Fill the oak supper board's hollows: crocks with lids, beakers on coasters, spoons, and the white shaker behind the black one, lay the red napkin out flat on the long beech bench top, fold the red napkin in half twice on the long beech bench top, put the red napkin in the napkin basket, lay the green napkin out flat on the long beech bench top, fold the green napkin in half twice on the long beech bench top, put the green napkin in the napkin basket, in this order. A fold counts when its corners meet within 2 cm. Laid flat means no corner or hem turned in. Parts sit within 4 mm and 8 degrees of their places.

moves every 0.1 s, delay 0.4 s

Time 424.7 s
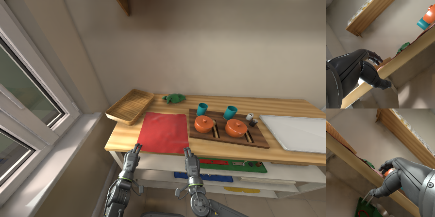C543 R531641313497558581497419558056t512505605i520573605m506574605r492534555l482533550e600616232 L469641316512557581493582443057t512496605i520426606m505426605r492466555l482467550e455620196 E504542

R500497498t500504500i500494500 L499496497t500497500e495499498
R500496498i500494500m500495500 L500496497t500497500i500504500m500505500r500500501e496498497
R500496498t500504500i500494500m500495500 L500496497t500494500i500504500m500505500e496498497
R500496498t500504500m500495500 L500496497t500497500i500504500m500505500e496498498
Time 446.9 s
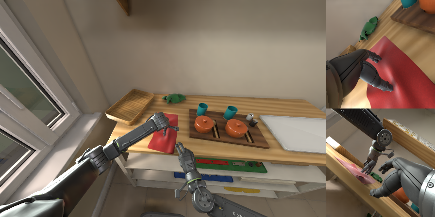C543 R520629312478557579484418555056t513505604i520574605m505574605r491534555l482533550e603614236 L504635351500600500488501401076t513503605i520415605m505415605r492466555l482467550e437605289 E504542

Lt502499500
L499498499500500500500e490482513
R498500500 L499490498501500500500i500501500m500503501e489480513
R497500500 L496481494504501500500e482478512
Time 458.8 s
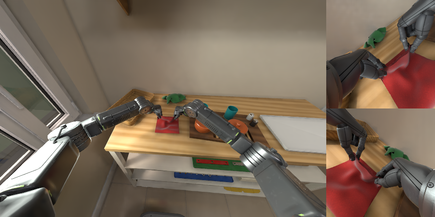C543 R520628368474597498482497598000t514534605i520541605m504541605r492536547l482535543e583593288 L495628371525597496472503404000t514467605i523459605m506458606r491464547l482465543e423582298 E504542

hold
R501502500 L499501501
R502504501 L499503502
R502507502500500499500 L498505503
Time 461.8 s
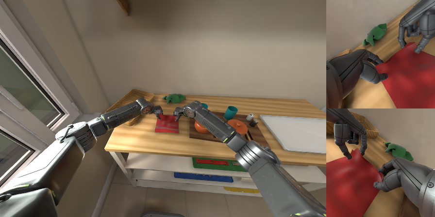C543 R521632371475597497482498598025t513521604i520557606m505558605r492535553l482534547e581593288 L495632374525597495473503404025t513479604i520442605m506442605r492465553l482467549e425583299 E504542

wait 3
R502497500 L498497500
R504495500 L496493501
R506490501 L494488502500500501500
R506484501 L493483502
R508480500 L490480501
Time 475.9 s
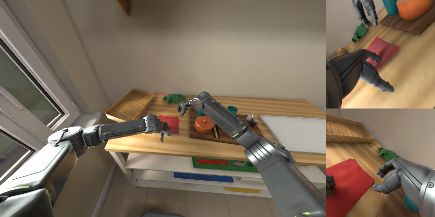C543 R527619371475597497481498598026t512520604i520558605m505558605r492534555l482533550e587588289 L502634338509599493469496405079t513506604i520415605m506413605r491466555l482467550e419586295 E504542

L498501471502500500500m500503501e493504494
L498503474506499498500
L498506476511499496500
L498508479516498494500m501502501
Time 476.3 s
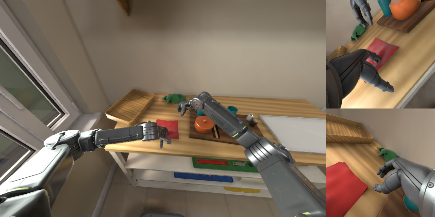C543 R527619371475597497481498598026t512520604i520558605m505558605r492534555l482533550e587588289 L502634329509599493470496405078t513506605i520415605m505416605r491466555l482467550e416588292 E504542

L499509481519498493500
L499509483520498493500
L499510484520498493500
L500510485521498493500e495521479
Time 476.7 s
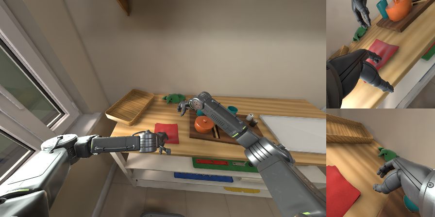C543 R527619371475597497481498598026t512520604i520558605m505558605r492534555l482533550e587588289 L501635322512599503471507405078t513506605i520415605m505415605r491466555l482467550e414591289 E504542

L500510486521498493500e497521478
L501510486521498492500m500504500e498524474
L501509487521498492500e499528467
L501509487521498492500e500530463
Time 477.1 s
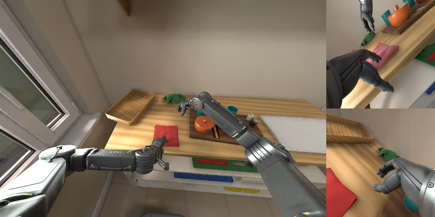C543 R527619371475597497481498598026t512520604i520558605m505558605r492534555l482533550e587588289 L501638318518595525474529408078t513506605i520415605m506415606r491466555l482467550e411598282 E504542

L501510488521498493500m499503500e502529461
L501510489521498493500e503527461
L501510489520498494500e505524463
L501509489520498494500m500502500
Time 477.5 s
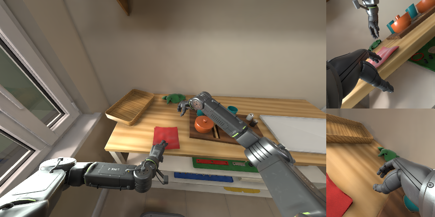C543 R527618371475597497481498598026t512520604i520558605m505558605r492534555l482533550e587588289 L502640315524585546479551416077t513506605i520415605m506416605r491466555l482467550e411606273 E504542

L501508490519498494500e508518473
L501507491517498494500e509515477
L501506492514498495500e508513480
L500504494510499497500
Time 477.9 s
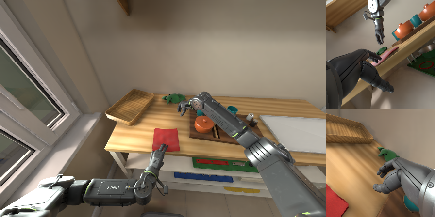C543 R527618371475597497481498598026t512520604i520558605m505558605r492534555l482533550e587588289 L502643313528572564485569429078t513506605i520415605m505416605r491466555l482467550e412613262 E504542

hold
L500501498
hold
hold
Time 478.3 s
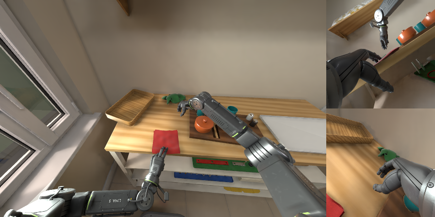C543 R527618371475597497481498598026t512520604i520558605m505558605r492534555l482533550e587588289 L503644311530559575490580441078t513506605i520415605m505416605r491466555l482467550e415618255 E504542

hold
L500499499t500497500i500503500m500501500
L500497498t500495501i500502500m500503500
L500496498t500498500
L500495498t500495500i500506500m500508501
L500494497t500491499i500511500m500511500
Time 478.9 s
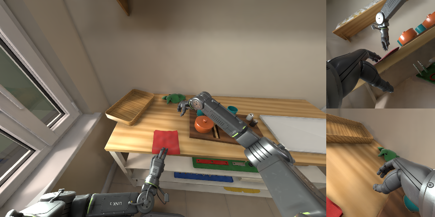C543 R527618371475597497481498598026t512520604i520558605m505558605r492534555l482533550e587588289 L503644311530557576491582443077t513505605i520415605m505416605r491466555l482467550e415618255 E504542

L500493497t500498500i500501500m500502500
L500493497i499500500m500501500
L500493498t500497500i500505500m500505500
L500494498t500490500i500511500m500512500
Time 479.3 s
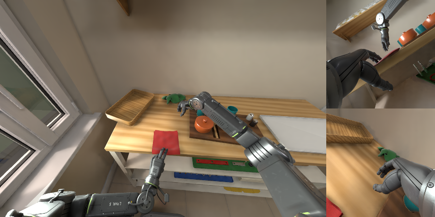C543 R527618371475597497481498598026t512520604i520558605m505558605r492534555l482533550e587588289 L503643311530557576491582443067t513500605i520421606m505420605r491466555l482467550e415618255 E504542

L500494499i500511500m500512500
L501494499t500490500i500511500m500512500
L501493499t500490500i500512500m500512500
L501493500t500490500i500512500m500512500
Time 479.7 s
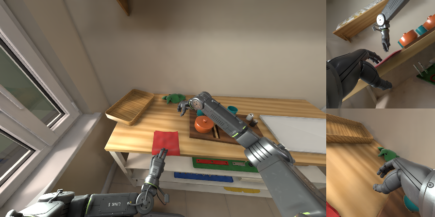C543 R527618371475597497481498598026t512520604i520558605m505558605r492534555l482533550e587588289 L503641310530557576491581443057t513496605i520426606m505426605r491466555l482467550e414618254 E504542

L501493501t500490499i500507499m500507499
L500495502t500489499i500507499m500507499
L500495502t500496500i500506500m500507499
L500495502t500498500
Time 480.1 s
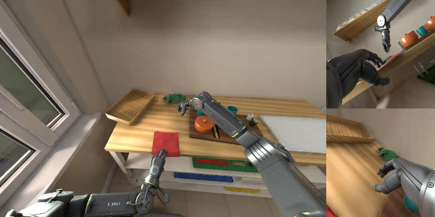C543 R527618371475597497481498598026t512520604i520558605m505558605r492534555l482533550e587588289 L503639310530557576491582443030t513483605i520441606m505439606r491466555l482467550e414617255 E504542

L501495501t500497500i500505500m500506500
Lt500496500i500506500m500505500
L500498500t500496500i500506500m500506500
Lt500496500i500507499m500506499
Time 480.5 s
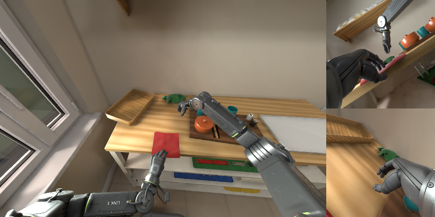C543 R527618371475597497481498598026t512520604i520558605m505558605r492534555l482533550e587588289 L503638311530557576490582443013t513474604i520449606m505448606r491466555l482467550e414617255 E504542

Lt500495500i499508498m500507499
Lt500494500i499508498m500507499
Li498503499m500502498
Lt500490497i497507498m499507497
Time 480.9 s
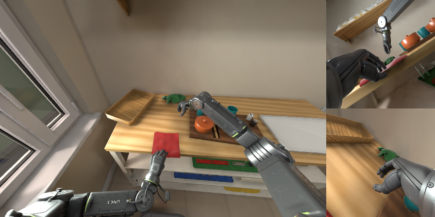C543 R527618371475597497481498598026t512520604i520558605m505558605r492534555l482533550e587588289 L504637311530557576491582443005t513471605i521454606m505452606r491466555l482467550e414617255 E504542

Lt501483494i497510496m499511495r500500498l500500498
R500499499 L500501500t502480492i497512495m499513494
Lr500500497l501500498
Ll501500498
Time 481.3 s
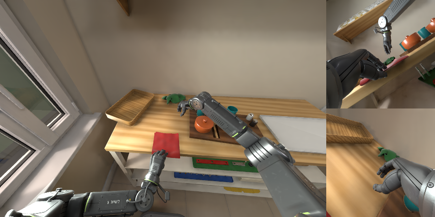C543 R527618371475597497481498598026t512520604i520558605m505558605r492534555l482533550e587588289 L503636311530557577491582443003t513470606i521456606m506453607r491466555l482467550e414617255 E504542

Li493511496r500500498
Lr500500498l500500498
L500499499499500500500r500500498l500500498
L500493500498500500500r500500498
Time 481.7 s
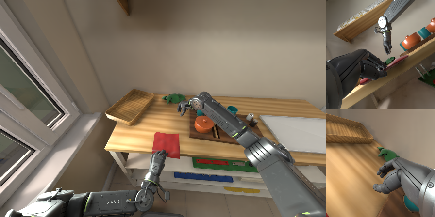C543 R527618371475597497481498598026t512520604i520558605m505558605r492534555l482533550e587588289 L503636311530557577491582443001t515469605i524457606m508454607r491466553l483467547e414617255 E504542

L500483502497500501500r500499498l500499498
L501469505496501501500m497510495r500499498
L500458509495501502500r500499498e495491515
L499451513493501502500l500499499e497491515
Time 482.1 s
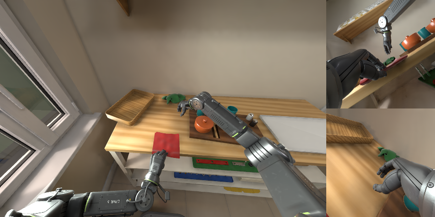C543 R527618371475597497481498598026t512520604i520558605m505558605r492534555l482533550e587588289 L503636311530557576491581443000t512469605i520457606m508456606r491466550l482467545e414617255 E504542

L498448516491501503500r500499499e499492515
L496446518491501503500r500499499e501492518
L493448520491502503500r500499499e501492518
L489452524493503504500r500499499e496486521
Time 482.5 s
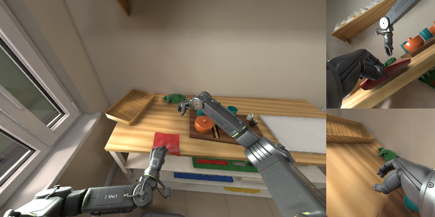C543 R527618371475597497481498598026t512520604i520558605m505558605r492534555l482533550e587588289 L503625314530562573489578438000t512469605i520457606m508456606r492465548l482466543e412615258 E504542

L485458530494505504500
L480464535495505504500
L478468539496506503500
L477470541496506503500
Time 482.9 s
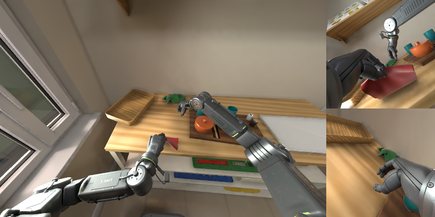C543 R527618371475597497481498598026t512520604i520558605m505558605r492534555l482533550e587588289 L501610320529570565486571431000t512469605i520457606m508456606r492464547l482465543e412612264 E504542

L477471543496506503500
L476471543496506503500
L475473543496506503500
L473477542497505503500
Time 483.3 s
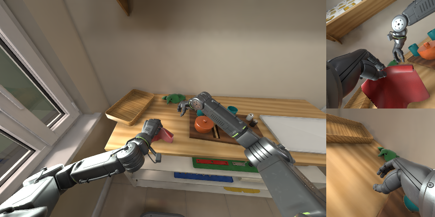C543 R527619371475597497481498598026t512520604i520558605m505558605r492534555l482533550e587588289 L495600332530574560479566428000t512469605i520457606m508456606r492464547l482465543e405602271 E504542

L471482542498505502500
L470487543499504502500
L469491545500504502500e488472505
L468494546500504502500
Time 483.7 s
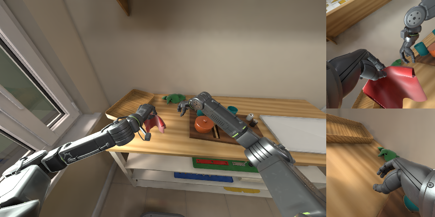C543 R527619371475597497481498598026t512520604i520558605m505558605r492534555l482533550e587588289 L487592345530578554472562427000t512469605i520457606m508456606r492464547l482465543e399590276 E504542

L469495546500504502500
L469496546500504502500
L470495545500504502500
L469495546500503502500
